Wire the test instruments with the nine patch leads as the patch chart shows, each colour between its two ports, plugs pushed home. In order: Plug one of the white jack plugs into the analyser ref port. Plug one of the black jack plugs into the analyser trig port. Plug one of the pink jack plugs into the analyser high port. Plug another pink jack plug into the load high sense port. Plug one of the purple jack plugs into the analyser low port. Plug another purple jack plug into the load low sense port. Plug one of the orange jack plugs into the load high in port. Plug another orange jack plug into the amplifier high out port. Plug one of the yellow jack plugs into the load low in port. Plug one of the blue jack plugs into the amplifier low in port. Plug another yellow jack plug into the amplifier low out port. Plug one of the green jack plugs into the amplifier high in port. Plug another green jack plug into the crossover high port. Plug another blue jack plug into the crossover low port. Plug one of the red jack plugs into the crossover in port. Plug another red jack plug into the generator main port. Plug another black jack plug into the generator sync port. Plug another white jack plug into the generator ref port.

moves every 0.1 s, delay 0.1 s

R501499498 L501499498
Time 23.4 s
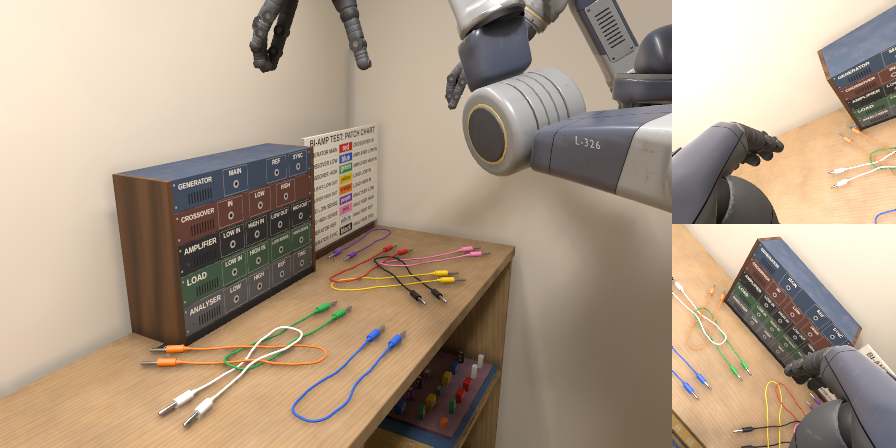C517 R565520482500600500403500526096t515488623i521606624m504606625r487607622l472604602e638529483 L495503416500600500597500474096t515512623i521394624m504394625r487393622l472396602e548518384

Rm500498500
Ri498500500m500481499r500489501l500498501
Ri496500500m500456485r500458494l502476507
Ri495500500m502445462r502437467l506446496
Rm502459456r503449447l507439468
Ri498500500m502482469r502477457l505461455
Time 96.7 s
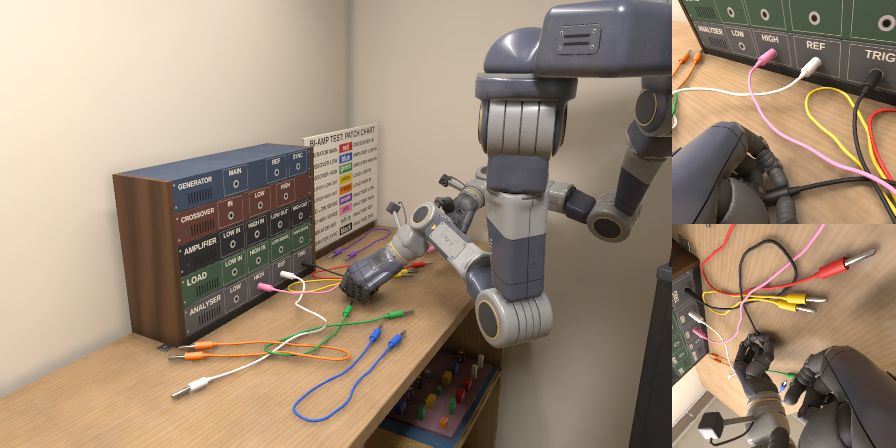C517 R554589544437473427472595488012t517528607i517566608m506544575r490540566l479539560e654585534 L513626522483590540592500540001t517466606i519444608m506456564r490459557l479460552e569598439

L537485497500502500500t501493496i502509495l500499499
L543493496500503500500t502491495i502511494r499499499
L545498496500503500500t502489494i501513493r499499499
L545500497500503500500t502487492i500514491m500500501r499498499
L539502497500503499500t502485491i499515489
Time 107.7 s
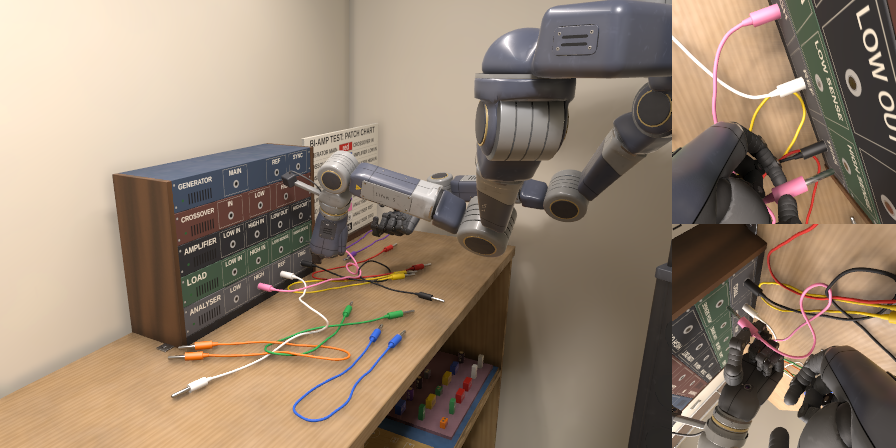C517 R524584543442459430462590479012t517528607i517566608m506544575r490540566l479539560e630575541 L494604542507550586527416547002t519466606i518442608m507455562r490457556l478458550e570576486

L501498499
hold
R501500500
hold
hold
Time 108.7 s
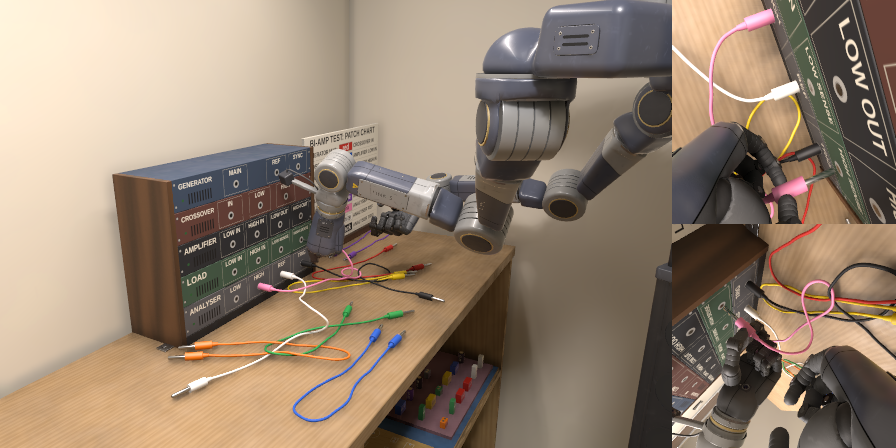C517 R523584543441459430462590479012t517528607i517566608m506544575r490540566l479539560e630575541 L492603542507550586528416547002t519466606i518442608m507455562r490457556l478458550e569575487

L497500502
L498500501501499500500
L498500501501497501500
L498501501501495502500
L498501501502495503500
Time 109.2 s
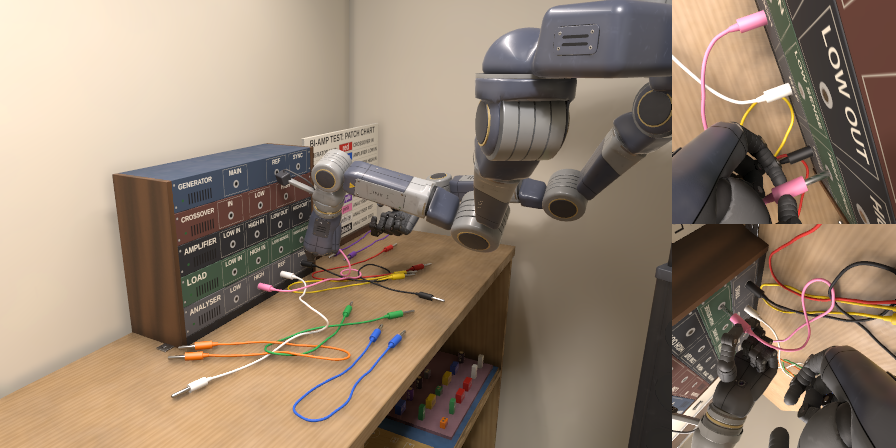C517 R523584543441459430462590479012t517528607i517566608m506544575r490540566l479539560e630575541 L490603544505550587527416547002t519466606i518442608m507455562r490457556l478458550e568575488

L498499501502494503500
L498499501502494503500
L498499501502495503500
L498499501501497502500t500491496i502510495
Lt500489495i502511494
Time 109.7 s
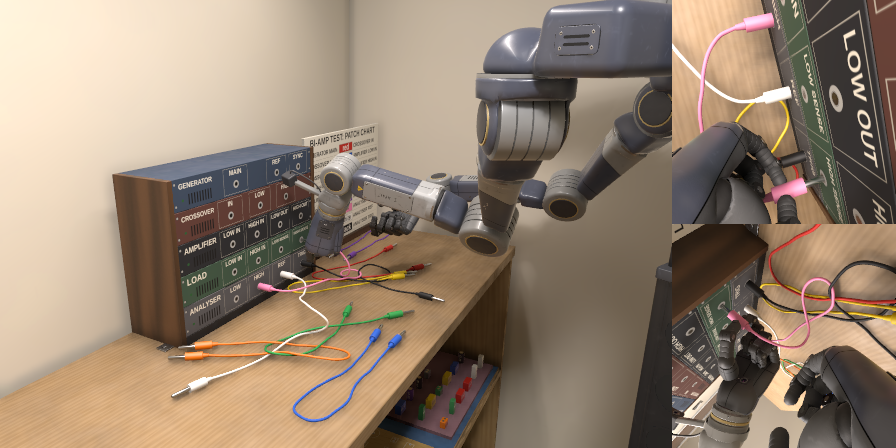C517 R523584543441459430462590479012t517528607i517566608m506544575r490540566l479539560e630575541 L489604545494547588527416547002t519466606i518442608m507455562r490457556l478458550e572576486

Lt501487494i503513493
Lt502486493i503514492
Lt502483491i504517490
L497499501t502483490
L495500502
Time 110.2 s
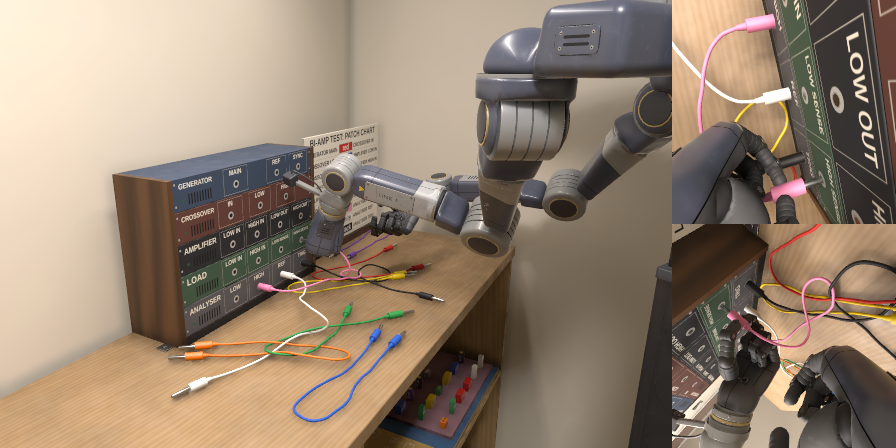C517 R523584543441459430462590479012t517528607i517566608m506544575r490540566l479539560e630575541 L489604545492547588527416547001t518465606i518442608m507455562r490457556l478458550e572576486

L492499504i504517489
L490499505
L489499505
L488499506501500501500
L487499507
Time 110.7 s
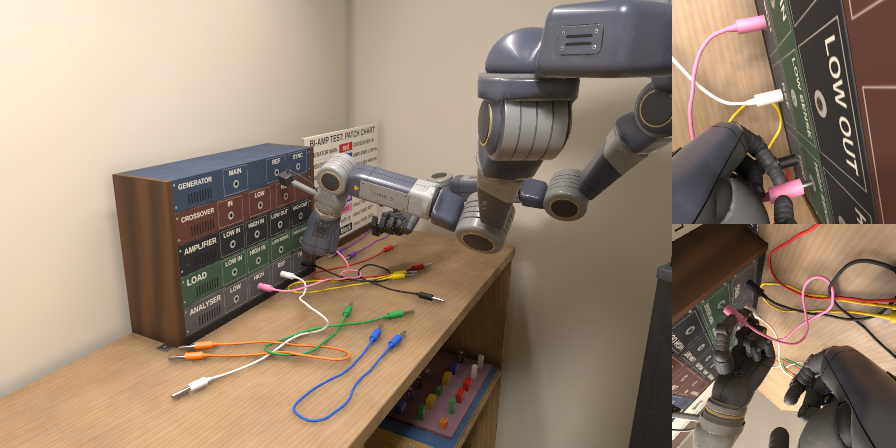C517 R523584543441459430462590479012t517528607i517566608m506544575r490540566l479539560e630575541 L486604546493547588526416547001t516465605i518442608m507455562r490457556l478458550e569575487

L489499506
hold
hold
hold
R499489500504500500500 L497499501
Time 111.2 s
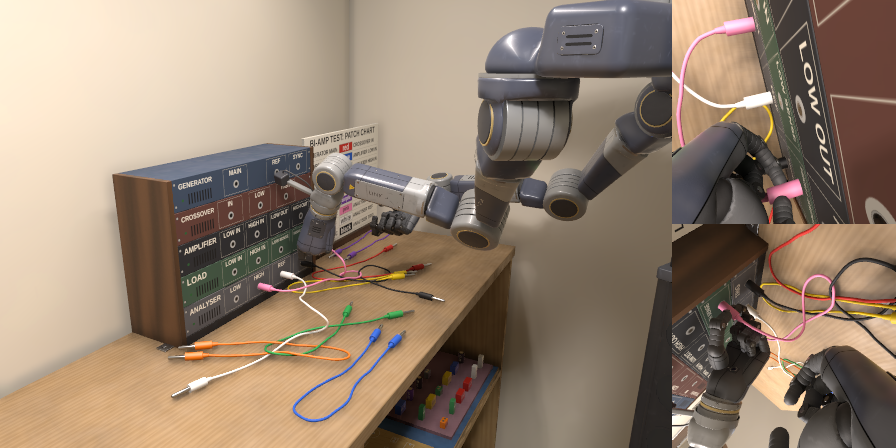C517 R523584543441459430462590479012t517528607i517566608m506544575r490540566l479539560e630575541 L484604548492547588527416547001t515465605i518442608m507455562r490457556l478458550e567574488

R501477500508499499500 L499499499t505483492
R509474500512499499500 Lt504489495i503512493m500501503r500501502l500501501
R520478501514499499500 Lt502499501i500501498m500502507r500503506l501501503
R533490502515498499500 Lt502506502i498493500m500500508r500503509l501502508
R543503503516498499500e535505503 L498498498t501507502i494492499m500499507l500502505
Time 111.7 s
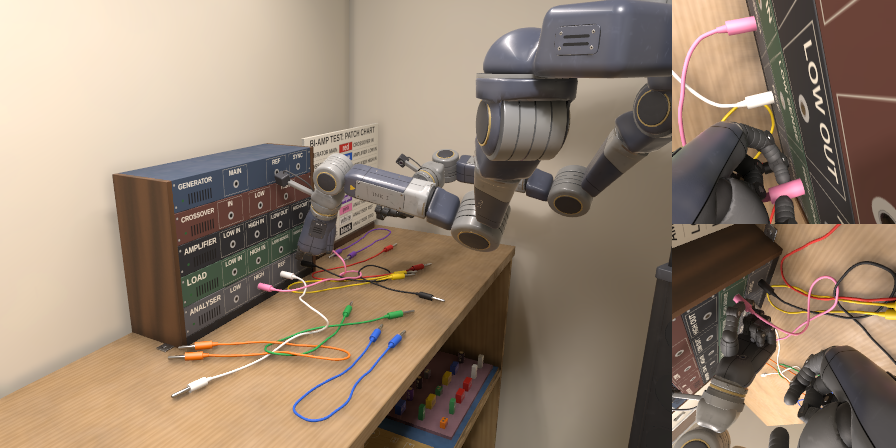C517 R527574543442472424463593494012t517528607i517566608m506544575r490540566l479539560e636573545 L484604547492546588527416547001t516465605i523441609m507456566r490458558l478459552e568574488

R547509503516498499500 L500493489500501500500t501507502i497492500m500500506
R548510502515497499500 L502487480501502500500t500503500i499497500r500500502l500500502
R548510501515497499500 L508481478504506497500t500500499
R547511502515498498500 L514478481508510494500i500501500e497496504
R547511503515498498500 L516478485510513493500i500501500l501500501
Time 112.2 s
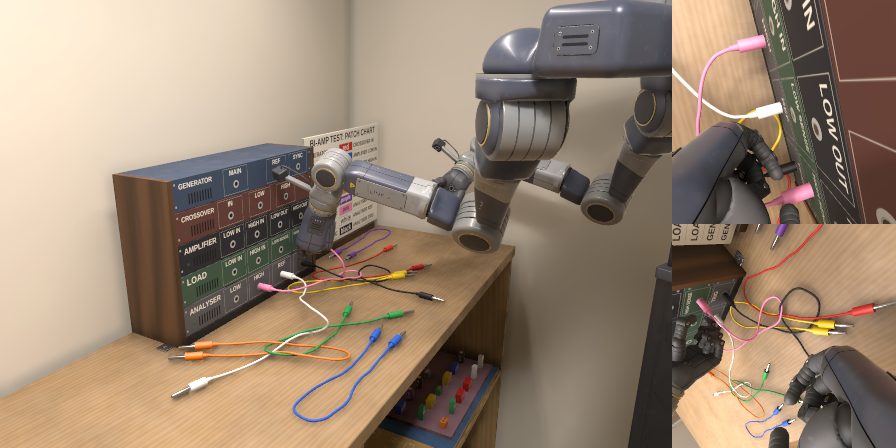C517 R550579545444495418465592518012t517528607i517566608m506544575r490540566l479539560e656579542 L484600542495545589528415545013t518473607i517433608m507457574r490460565l478461558e568575487

R547511503515497499500e530506484 L517480489510513493500
R547511502515497499500e529506482 L520484493509513492500
R547511502516497499500e526507479 L523489497509514492500
R546511502515498498500e523507476 L524495502510513493500
R543510501514498498500e520507476 L526499507510513493500
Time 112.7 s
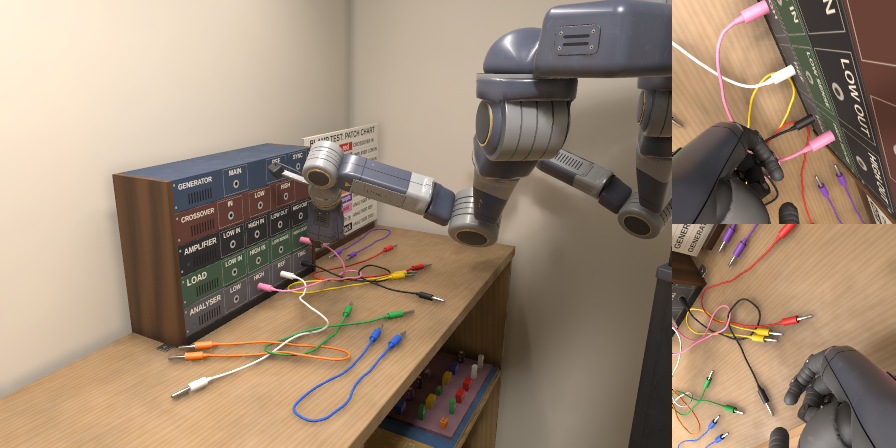C517 R579587548447523419466582545012t517528607i517566608m506544575r490540566l479539560e673583531 L497588536524526594522405521011t518472606i517434608m507457575r490460566l479461559e566573489

R534508500511497499500 L528501509510513492500
R524506500508498499500 L528501509510513492500
R512503500 L528502510509513493500
L528502510509513493500
L528502510510513492500
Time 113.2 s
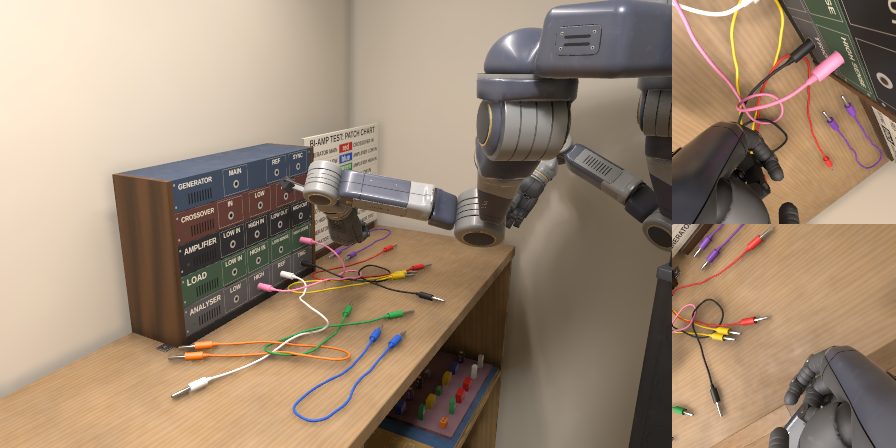C517 R595591549449538423467574559012t517528607i517566608m506544575r490540566l479539560e680586521 L513588541549503587511401498011t518472606i517434608m507457575r490460566l479461559e568573489

L529502509510513492500
L529502509509513493500
L528501510509513493500
L528501510510513493500
L529501510510513493500
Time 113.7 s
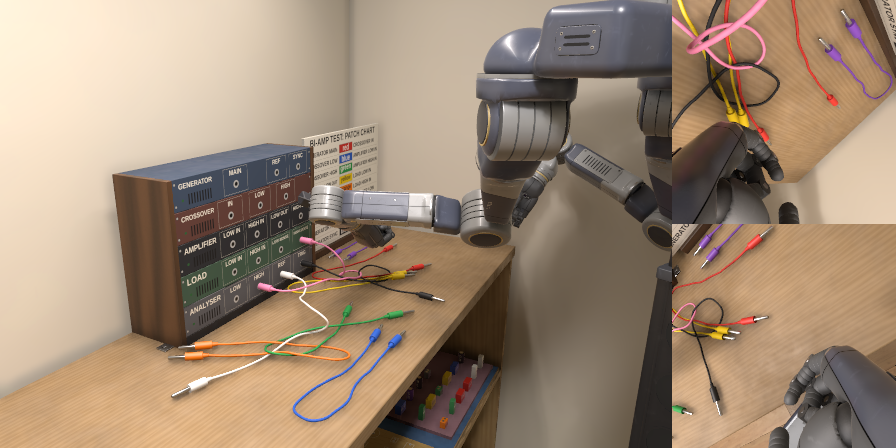C517 R595591549449538423467574559012t517528607i517566608m506544575r490540566l479539560e680586521 L530588547567480571493402479011t518472606i517434608m507457575r490460566l479461559e570573489

L529502510509512493500e500503497
L527501509508512493500e498505495
L521501507507509495500
L514501505505506496500
L508500502
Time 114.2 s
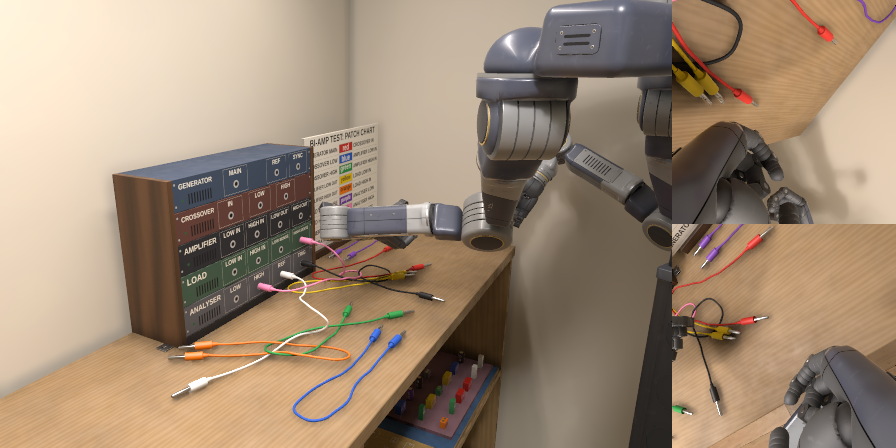C517 R595591549449538423467574559012t517528607i517566608m506544575r490540566l479539560e680586521 L545588552577460550475409466011t518472606i517434608m507457575r490460566l479461559e571575487

L502499499501501500500
hold
hold
hold
hold
L500499499 B500500503
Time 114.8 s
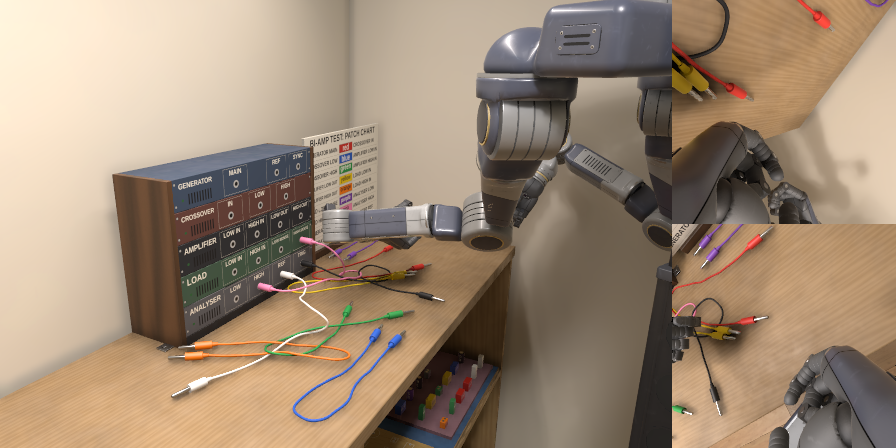C517 R595591549449538423467574559012t517528607i517566608m506544575r490540566l479539560e680586521 L547588553578458546473410465011t518472606i517434608m507457575r490460566l479461559e571575487

B500502511
B500504523
R499499498 B500506536
B500508547
B499509556
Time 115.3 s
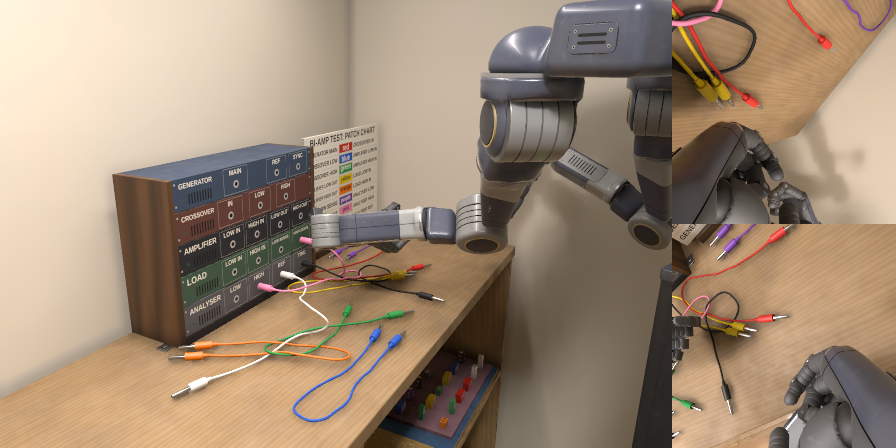C517 R585591545456538419462574555012t517528607i517566608m506544575r490540566l479539560e673586524 L537588545574458553476410463011t518472606i517434608m507457575r490460566l479461559e567574483

B499510563
B499511569
B499512573
B499512575
B499512574
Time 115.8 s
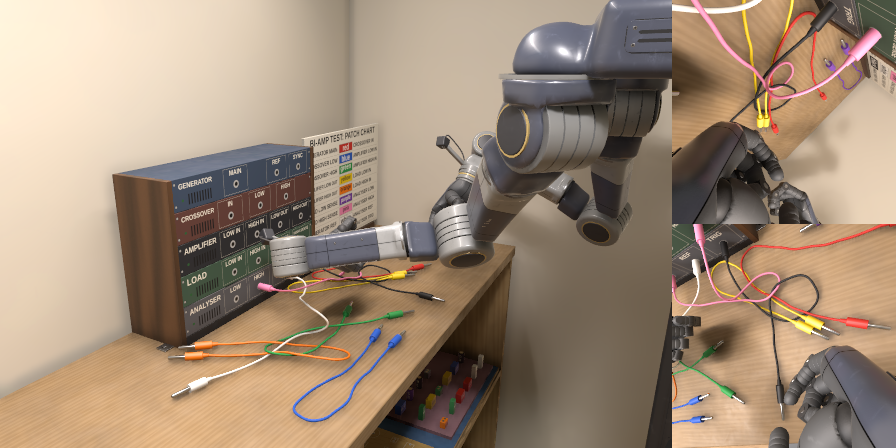C517 R556591529479538410449574544012t517528607i517566608m506544575r490540566l479539560e648586531 L509588516558458570486410458011t518472606i517434608m507457575r490460566l479461559e555575465

B499511571
B499510566
B500509559
B500508551
B500507541
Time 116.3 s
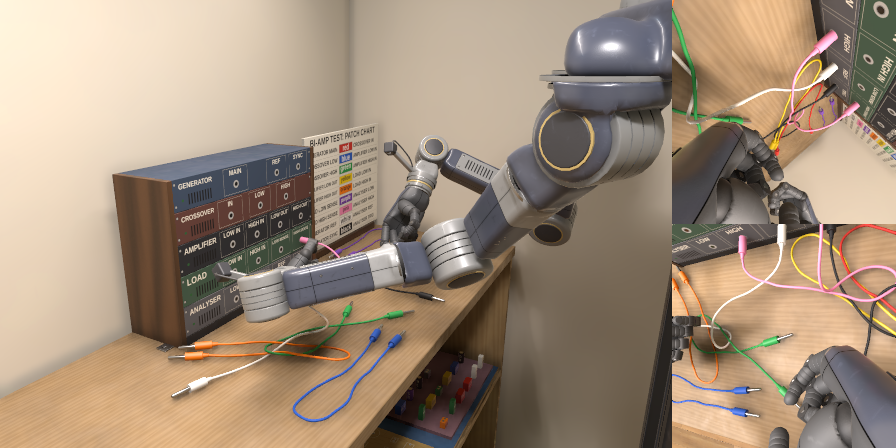C517 R532591506502538408439574529012t517528607i517566608m506544575r490540566l479539560e620586532 L491588482538458583497410456011t518472606i517434608m507457575r490460566l479461559e547575444

B500505530
B500503517
hold
hold
hold
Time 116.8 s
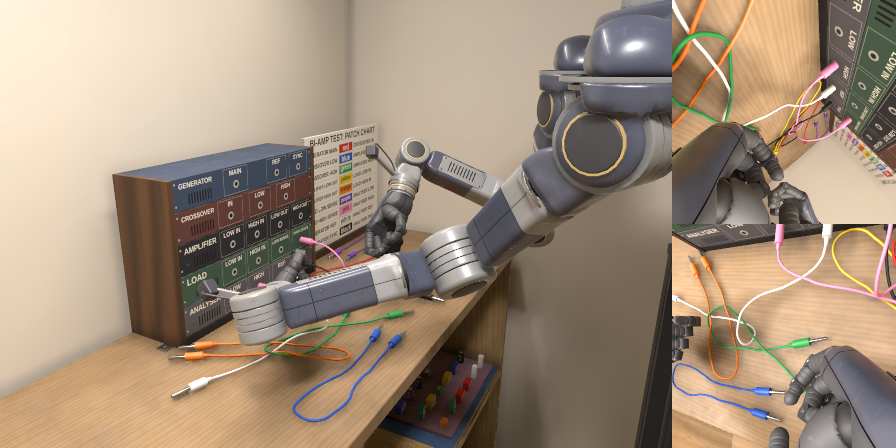C517 R526591498509538408437574524012t517528607i517566608m506544575r490540566l479539560e609586530 L487588471531458585501410456011t518472606i517434608m507457575r490460566l479461559e546575435

hold
hold
R499502509503500502500 L494505493
R498505522506499504500 L486511487
R497507533508499505500 L479516481500501500500
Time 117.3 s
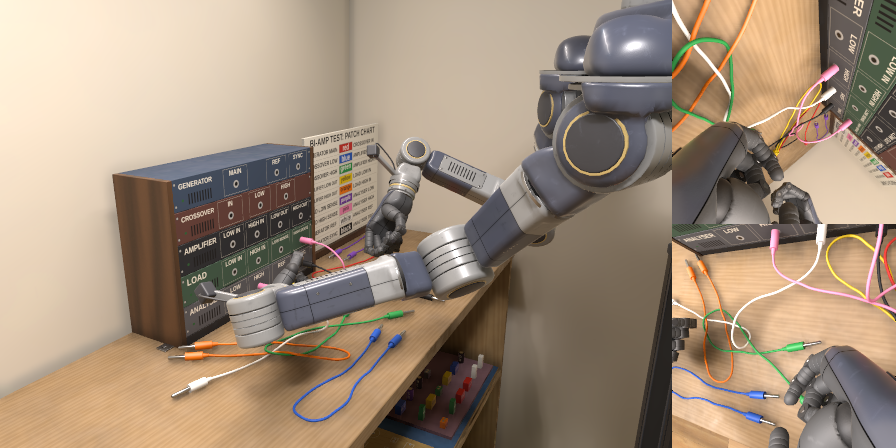C517 R526592502508541409436572526012t517528607i517566608m506544575r490540566l479539560e609586530 L485590470531458585501410456011t518472606i517434608m507457575r490460566l479461559e545575434

R496509540510499507500 L476519479
R496510544511499508500e504491512 L480516482
R496510544512499508500e504490513 L486511487
R497510545512499508500 L494505493499500500500
R497510545512499508500
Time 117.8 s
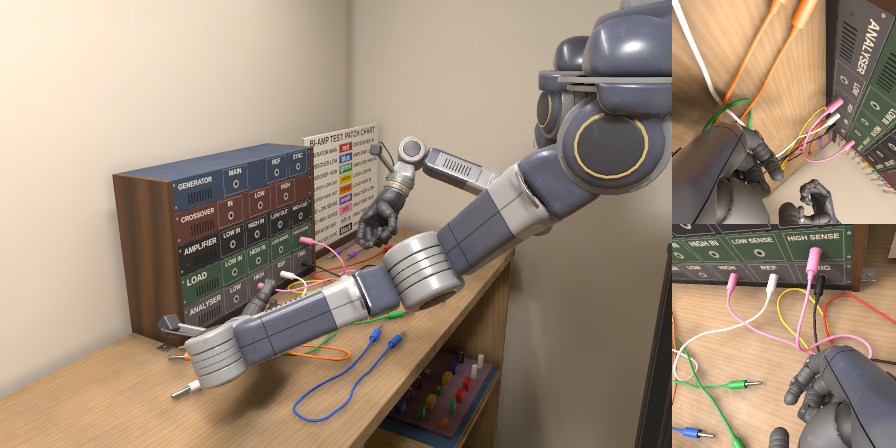C517 R523598526504559419426556537012t517528607i517566608m506544575r490540566l479539560e612582536 L474598461532458585500410455011t518472606i517434608m507457575r490460566l479461559e531574423

R496510545512499507500
R496510545512499507500
R496511544512498508500e500492508
R496511543512499508500e500492508
R496510544512499508500
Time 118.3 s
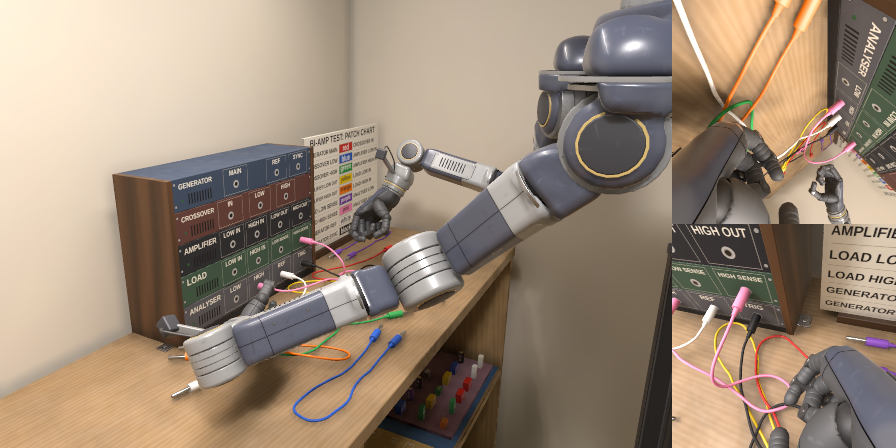C517 R520605552496575434418535545012t517528607i517566608m506544575r490540566l479539560e612578540 L474598461532459585500410456011t518472606i517434608m507457575r490460566l479461559e531574423

R496510544512499508500
R496511543511499508500
R496511543511499508500
R497510543512499508500
R497510540511499507500e492492507
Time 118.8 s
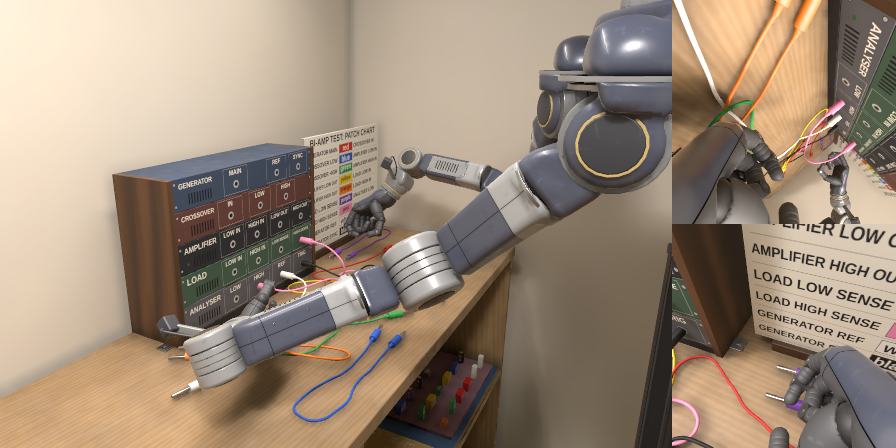C517 R517612578486586451413513548012t517528607i517566608m506544575r490540566l479539560e609575544 L474598461532459585500410456011t518472606i517434608m507457575r490460566l479461559e531574423

R497508531509500506500
R498505521507500504500
R499501510504500502500
R500499501
hold
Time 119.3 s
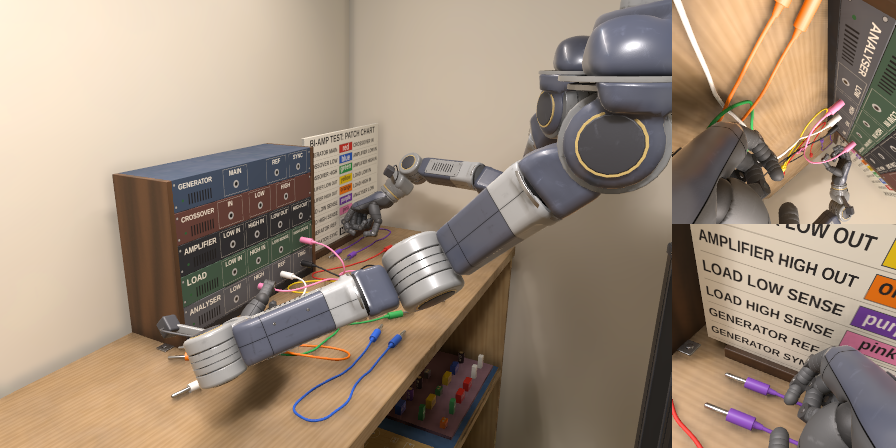C517 R515616592479590462412500548012t517528607i517566608m506544575r490540566l479539560e605572546 L474598461532459585500410456011t518472606i517434608m507457575r490460566l479461559e531574423

hold
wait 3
R500498498
hold
hold
hold
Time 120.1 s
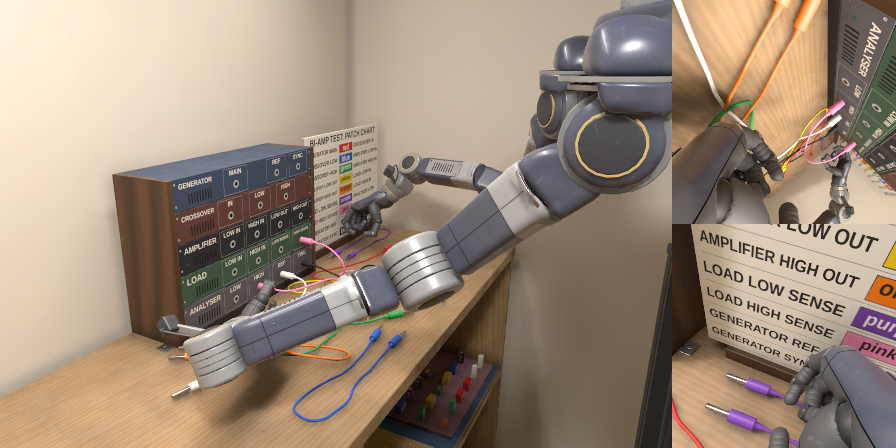C517 R515616592479590462412500548012t517528607i517566608m506544575r490540566l479539560e606572546 L474598461532459585500410456011t518472606i517434608m507457575r490460566l479461559e531574423

R497505493
R494511488
R492515484
R491516483500501500500
R493515487
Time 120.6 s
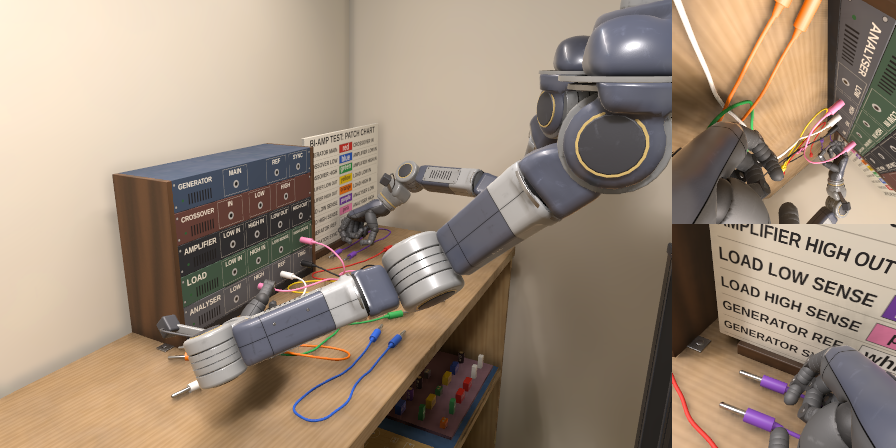C517 R512621587479590462412500548012t517528607i517566608m506544575r490540566l479539560e605575544 L474598461532459585500410456011t518472606i517434608m507457575r490460566l479461559e531574423

R497514492
R500512496
R501509498
R501504499
R501502499
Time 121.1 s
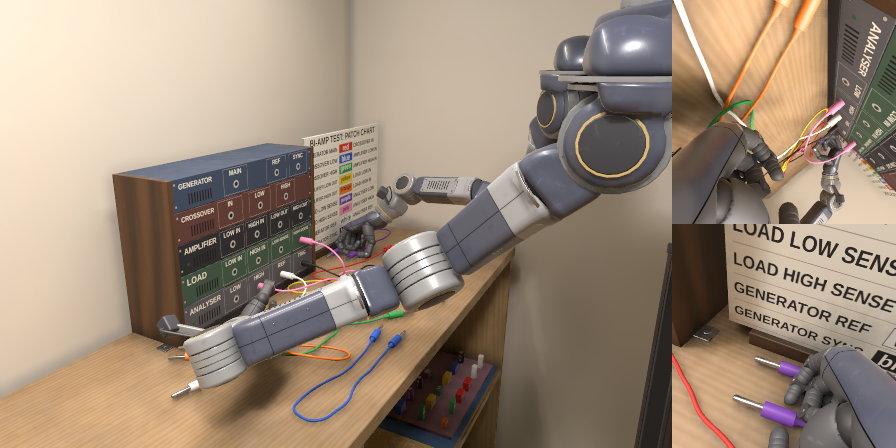C517 R511628584479590462413500549012t518528606i517566608m506544575r490540566l479539560e604577541 L474598461532459585500410456011t518472606i517434608m507457575r490460566l479461559e531574423

L500500499
Rt500504500i501496500
Rt500505500i501495500
hold
Ri500495500
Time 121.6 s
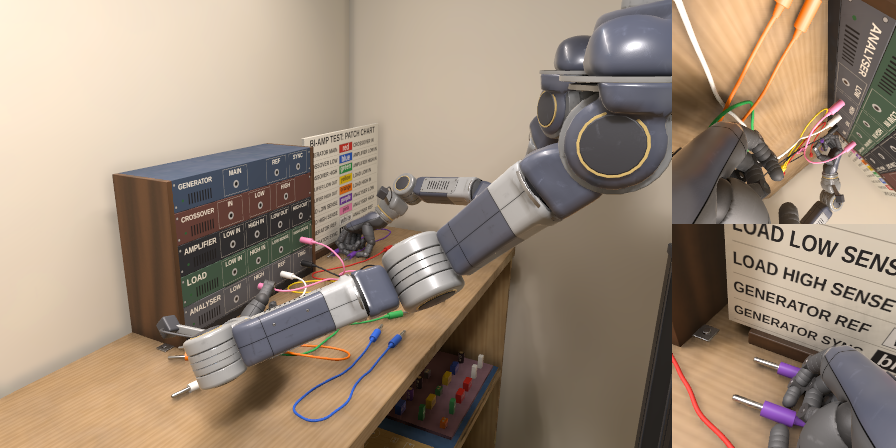C517 R511628584479590462413500549007t518531606i518562608m506544575r490540566l479539560e603577541 L474598461532459585500410456011t518472606i517434608m507457575r490460566l479461559e531574423

Rt499502500i500495500
Rt499502500
Rt499501499i500498499m500500499
Rt500508496i501493496m500500497r500501498l500500498
Rt501514493i503487492r500500497l501500497
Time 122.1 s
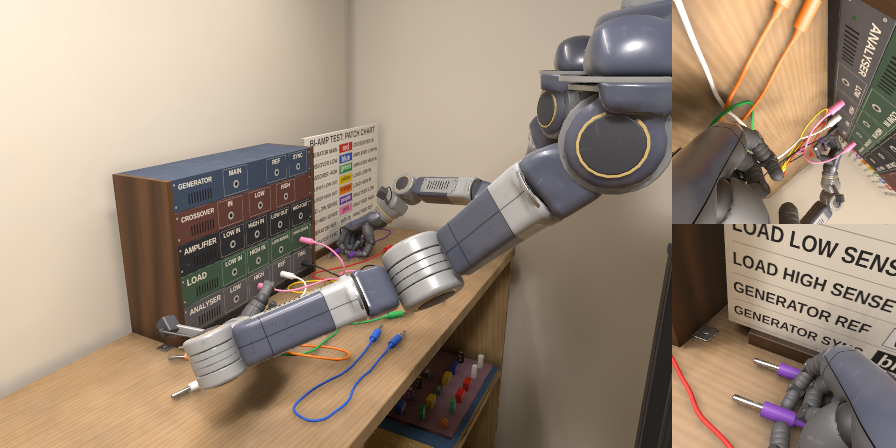C517 R511628584479590462413500549003t518533606i518558607m506543574r490540566l479539560e603577541 L474598461532459585500410456011t518472606i517434608m507457575r490460566l479461559e531574423

Rt501515492i503486491m500500497r500500497
Rt501516492i503485492m500500497r500500497l501501497
Rm500500497r500500497
Rm500500497r500500497l500500498
Rm500500497r500500497l500500498
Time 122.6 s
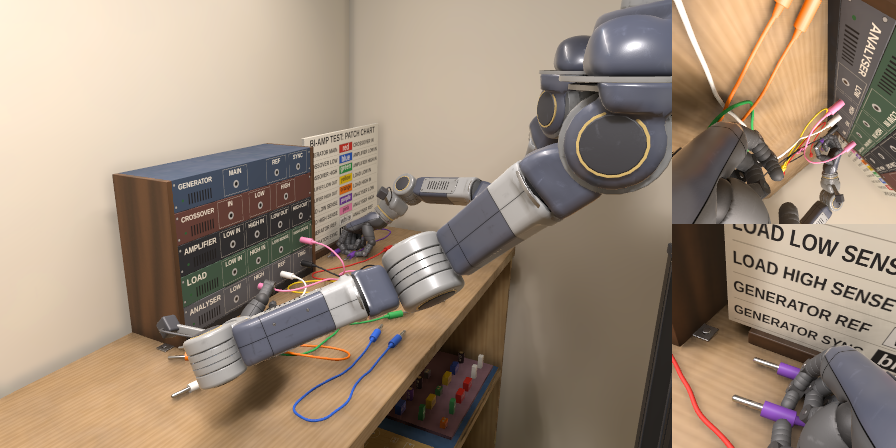C517 R511628584479590462413500549001t518535605i519557607m506544569r490540561l479540556e603577541 L474598461532459585500410456011t518472606i517434608m507457575r490460566l479461559e531574423

hold
R501499499t502516491i503485491m500500497r500501497l500501498
R501489499
R502476500m500500497l500501498e506494506
R503463497498503500500t501512494i502488493m500501498r499501498l500501498e511493507
R504454491496506499500t501507497i502492496m500501498e512494505
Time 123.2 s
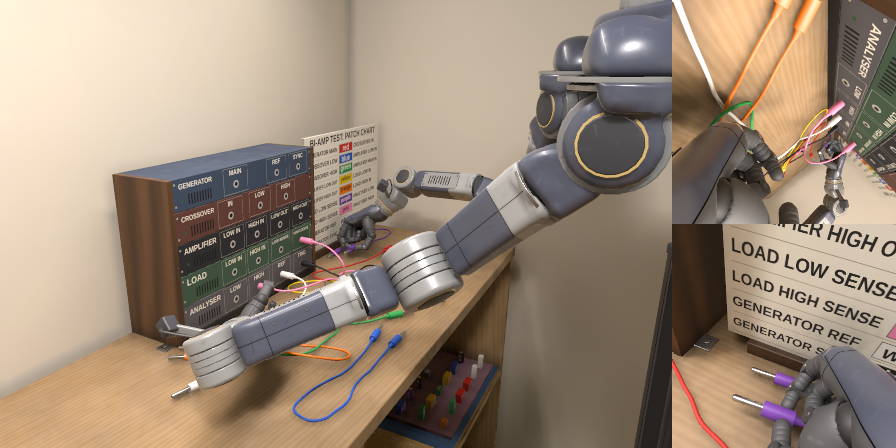C517 R511621584479590462413500549001t518535605i519557607m507544564r490541557l479541552e605576542 L474598461532459585500410456011t518472606i517434608m507457575r490460566l479461559e531574423

R504451484495509498500l500501499e512496503
R503453477494511498500t502509495i497490495m500501499r500502499e510497502
R503457471493512497500t502511494i500489494
R504461467492512497500t502513493i501487492
R505465463492512498500t502515492i500486491
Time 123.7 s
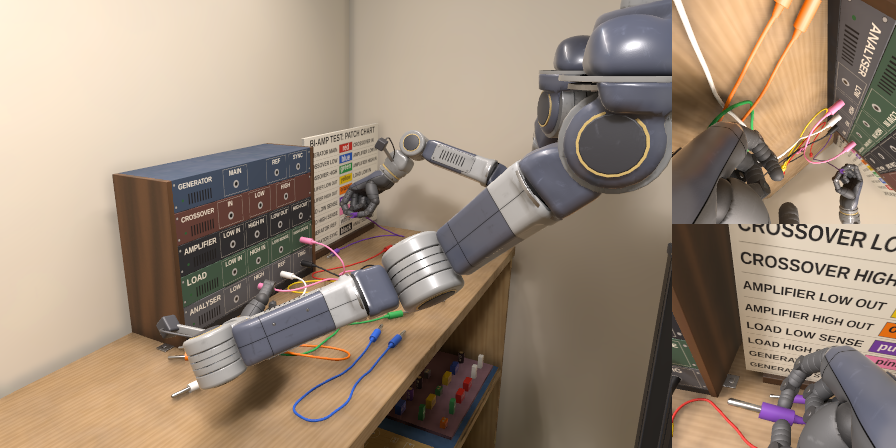C517 R513596573474587457425509565002t518534606i523557608m506545562r490543555l478542551e612575543 L474598461532459585500410456011t518472606i517434608m507457575r490460566l479461559e531574423

R505468459493513498500t503516490i500484489
R504472456493513497500i503485491e498501500
R502476453492512497500e495500501
R500483451492511497500t502516491e490502499
R498489449492512497500e485504497
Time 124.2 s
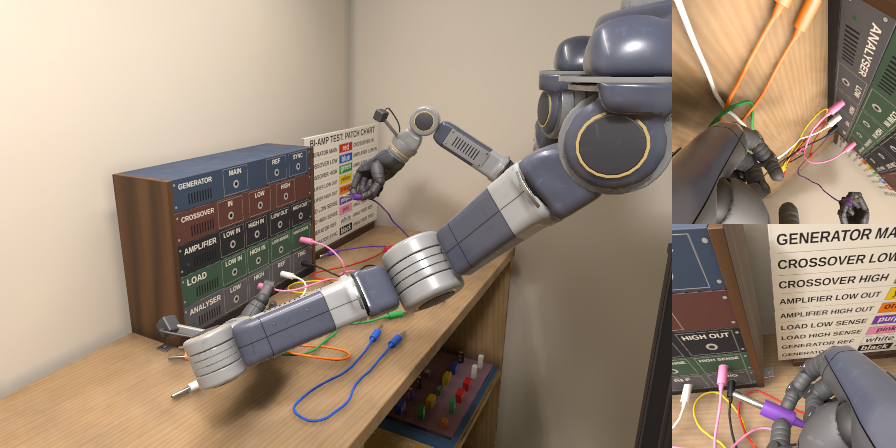C517 R514580549466582453444522580002t519535605i519557607m506545562r490543555l478542551e612577542 L474598461532459585500410456011t518472606i517434608m507457575r490460566l479461559e531574423

R497492447492512497500e481504497
R497493447493512497500e478503497
R497494448493512497500e474502497
R496496448492512498500t501514493i503486492e470501497
R494500448492512498500t501509495i502490494e467501494
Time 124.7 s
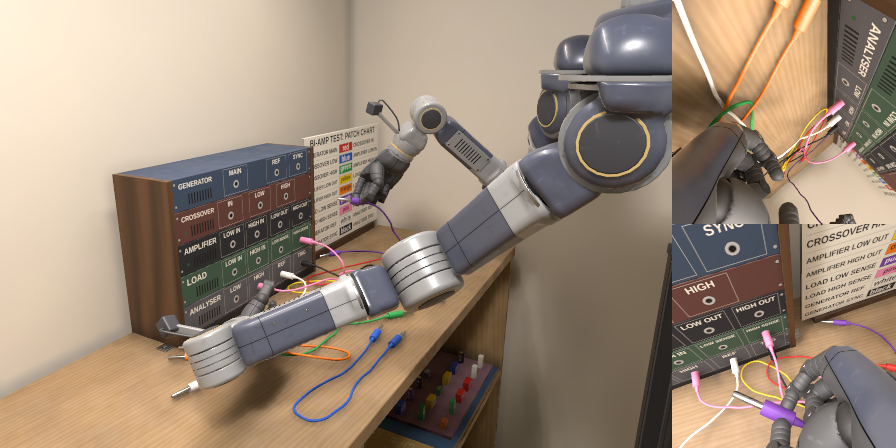C517 R512576521459577451465536587001t519535606i519557607m506545562r490543555l478542551e602579539 L474598461532459585500410456011t518472606i517434608m507457575r490460566l479461559e531573423

R493504449493512497500t501507497i502492496e464501490
R492508449493512497500t500506497i501493496e464502485
R491510449493512497500e465503481
R490511450493513497500e465502478
R488513452493513498500e468502476
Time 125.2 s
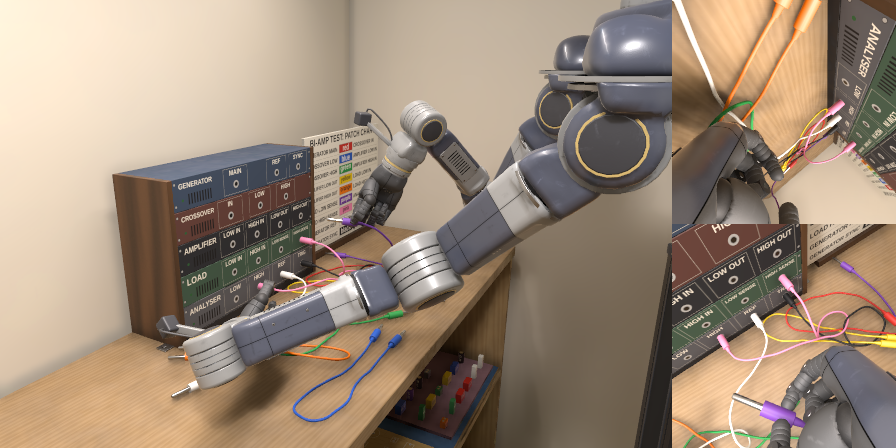C517 R507580493451573452488549586002t519534606i518557608m506545562r490543555l478542551e583580532 L474598461532459585500410456011t518472606i517434608m507457575r490460566l479461559e531573423

R483519457492512498500e474503476
R478525464492513498500e481504476
R473530475492513497500t501507497i502492495e487503479
R469533485493513497500t501509496i502490494e490502484
R467533499493513498500t502511495i503488493e493501490
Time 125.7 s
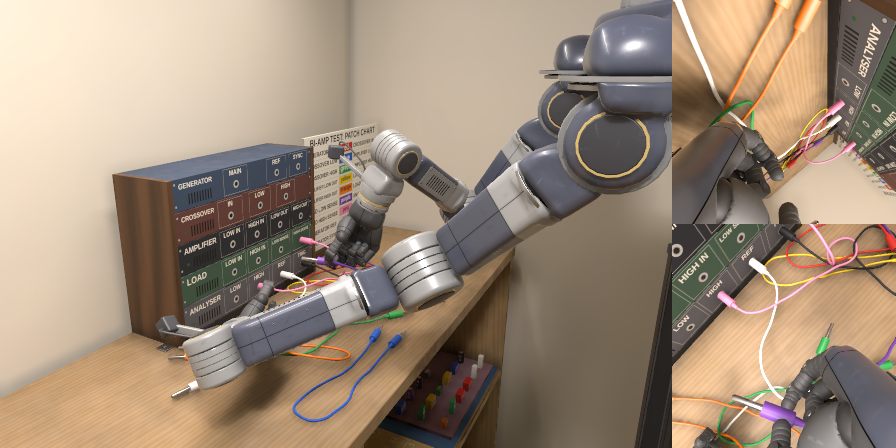C517 R494594473443569455512561579002t518534606i519557608m506545562r490543555l478542551e569581519 L474598461532458585500410456011t518472606i517434608m507457575r490460566l479461559e531573423

R464531512492513498500t502513493i503487492e494499494
R464530518492512498500t502514492i503486491e492497496
R465528519493512499500t502516491i504485490e490494497
R469523518495510499500
R474518516496507499500t501517491i504483490
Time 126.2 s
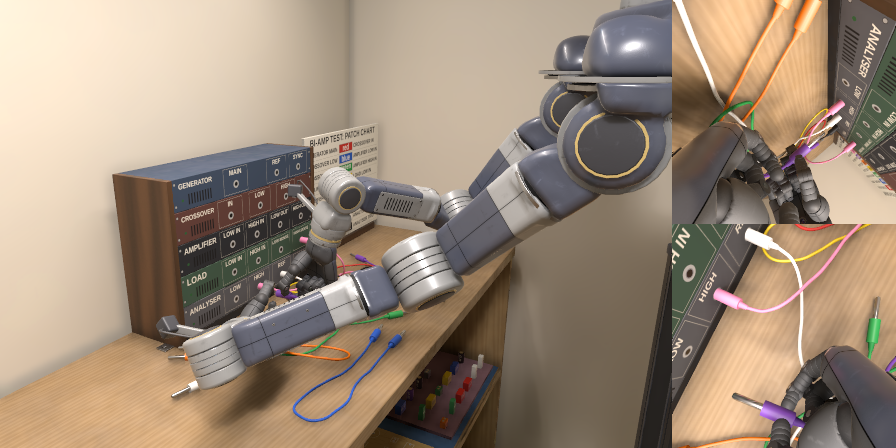C517 R474611480436566461532569565002t519535606i519557607m506545562r490543555l478542551e565580515 L474598461532459585500410456011t518472606i517434608m507457575r490460566l479461559e531574423

R478514514498504500500
R481511513499502500500
R484509511
R486507510
R492504506500500501500t501516491i503484490
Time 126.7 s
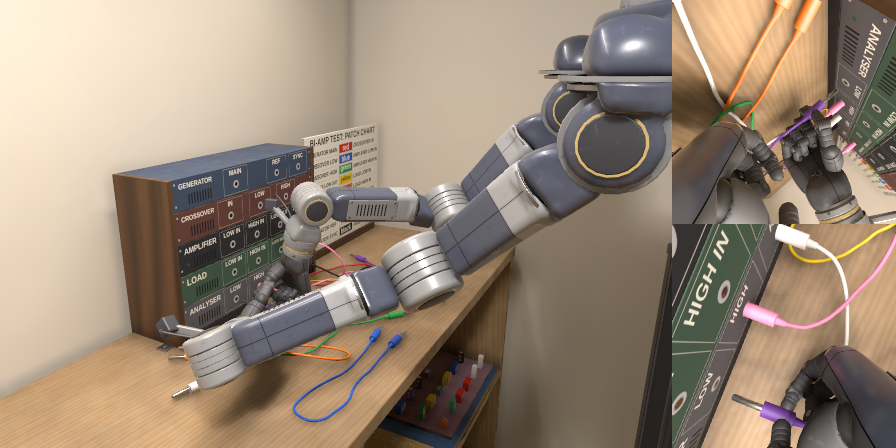C517 R463618487435566462536570561002t518534606i518557608m506545562r490543555l478542551e559576513 L474598461532458585500410456011t518472606i517434608m507457575r490460566l479461559e531574423

Rt500512494i502488493
Rt500509496i502491495
Ri499491495
hold
hold
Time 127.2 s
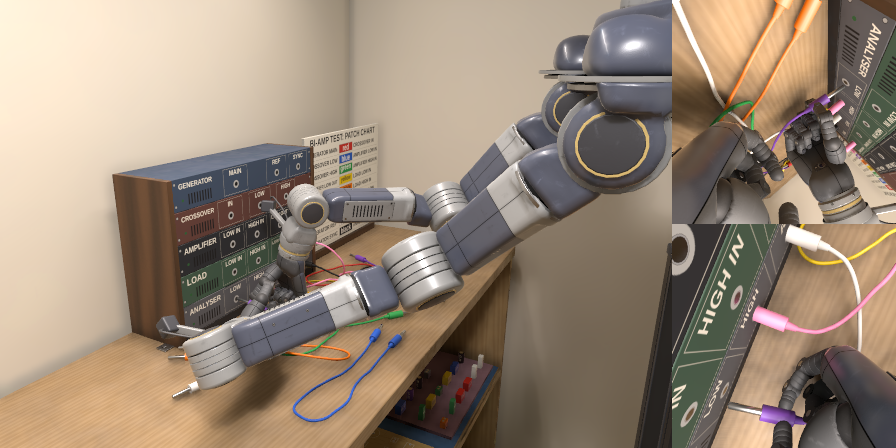C517 R461619488434566462536571561002t516534607i519557608m506545562r490543555l478542551e558576513 L474598461532458585500410456011t518472606i517434608m507457575r490460566l479461559e531574423

hold
R502500500
hold
R501499500
hold
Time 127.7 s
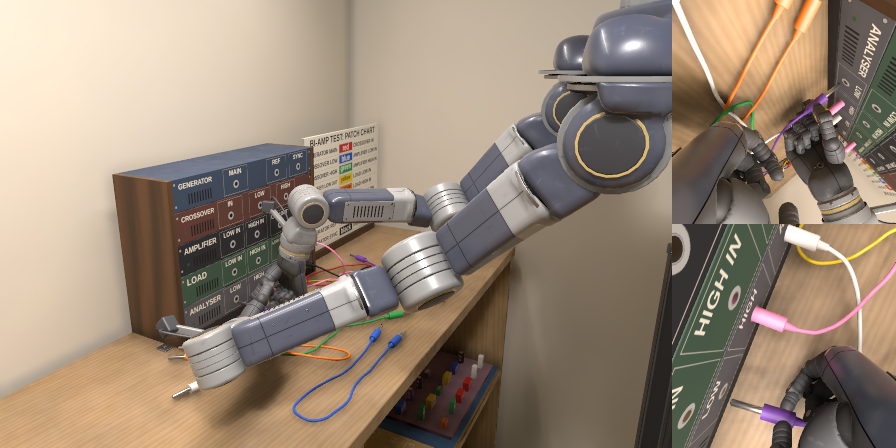C517 R462619488435566462536571561002t517534607i518557608m506545562r490543555l478542551e558576513 L474598461532458585500410456011t518472606i517434608m507457575r490460566l479461559e531574423

hold
hold
R501499501
R500499503
R500499505
R500498505
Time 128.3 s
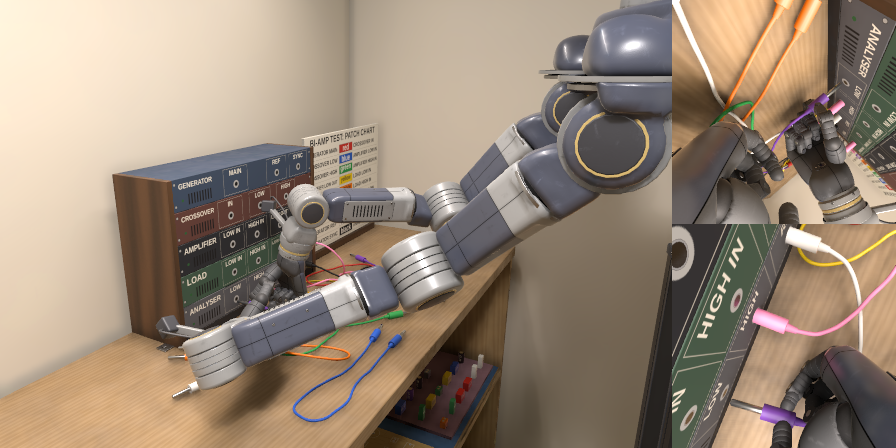C517 R461619488434566462536571561002t517534607i518557608m506545562r490543555l478542551e558576513 L474598461532458585500410456011t518472606i517434608m507457575r490460566l479461559e531574423

R498499504
R497499503
R497499501
R497498500
R497497499501502502500
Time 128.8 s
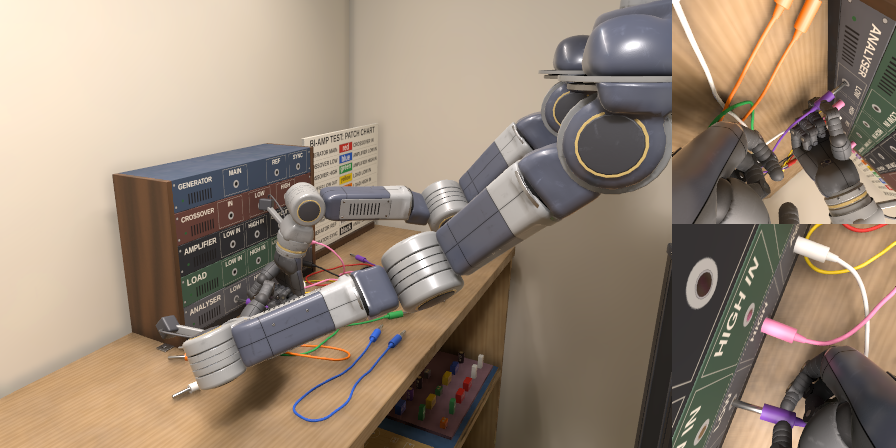C517 R460619490435566462536571561002t517534607i518557608m506545562r490543555l478542551e557575514 L474598461532458585500410456011t518472606i517434608m507457575r490460566l479461559e531574423

R497497499502504504500
R498498499503505504500
R498499501503505504500t501510495i502490495
R497499501503505505500t501512494i502488494e499499501
R497499501503505505500t502514493i503487492
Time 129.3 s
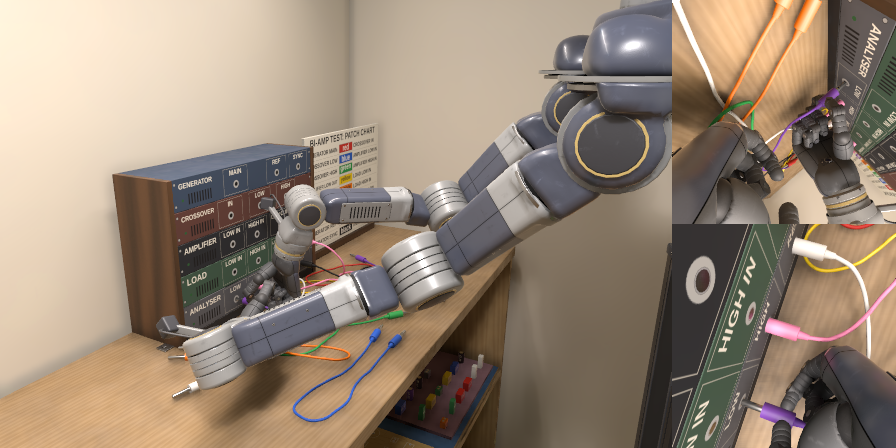C517 R458618491429563469536571561002t517534607i518557608m506545562r490543555l478542551e557575512 L474598461532458585500410456011t518472606i517434608m507457575r490460566l479461559e531574423

R498498502t502515492i503485491
Rt502517491i504484490
Rt502518489i504482488
hold
R498498502
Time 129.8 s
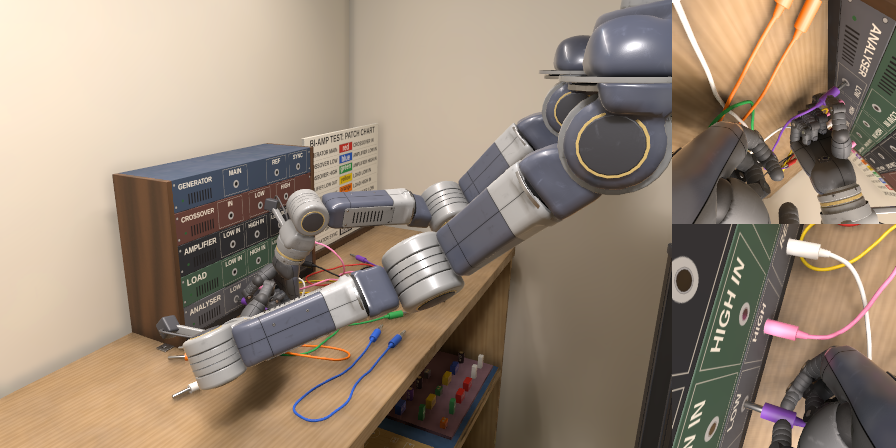C517 R457618491425561474536570561002t517535606i518557608m506545562r490543555l478542551e557575513 L474598461532458585500410456011t518472606i517434608m507457575r490460566l479461559e531574423

R496498504
R493497506500500501500
R492498506
R490497507
R488497509
